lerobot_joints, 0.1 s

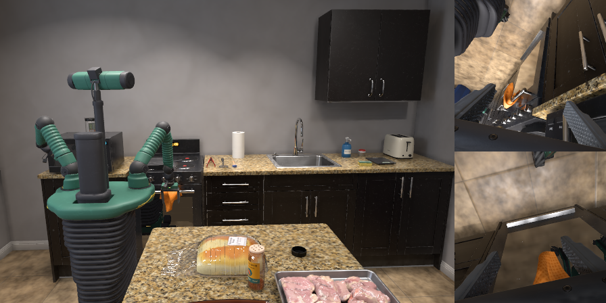R joints 35 39 11 131 9 -2 -37, 408 -332 738, 24 0 -97, 0 100 0, 98. L joints 75 26 37 106 27 73 -124, 408 323 996, 22 -66 -72, 95 31 0, 110. Torso joints 570. Base. Camera -1835 -631 1544, 98 -5 -20, -5 -100 -1
{"right_j1.pos": 35.5, "right_j2.pos": 39.3, "right_j3.pos": 10.7, "right_j4.pos": 130.5, "right_j5.pos": 8.9, "right_j6.pos": -1.6, "right_j7.pos": -36.9, "right_grip.pos": 89, "left_j1.pos": 75.3, "left_j2.pos": 25.6, "left_j3.pos": 36.5, "left_j4.pos": 105.9, "left_j5.pos": 26.9, "left_j6.pos": 72.8, "left_j7.pos": -123.7, "left_grip.pos": 100, "t1.pos": 570.2, "forward.pos": 0.0, "left.pos": 0.0, "turn_left.pos": 0.0}

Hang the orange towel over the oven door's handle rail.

{"right_j1.pos": 30.4, "right_j2.pos": 32.7, "right_j3.pos": 3.0, "right_j4.pos": 130.1, "right_j5.pos": 8.2, "right_j6.pos": 12.1, "right_j7.pos": -35.9, "right_grip.pos": 96, "left_j1.pos": 75.3, "left_j2.pos": 25.7, "left_j3.pos": 36.5, "left_j4.pos": 105.8, "left_j5.pos": 26.8, "left_j6.pos": 72.8, "left_j7.pos": -123.6, "left_grip.pos": 100, "t1.pos": 570.2, "forward.pos": 0.0, "left.pos": 0.0, "turn_left.pos": 0.0}
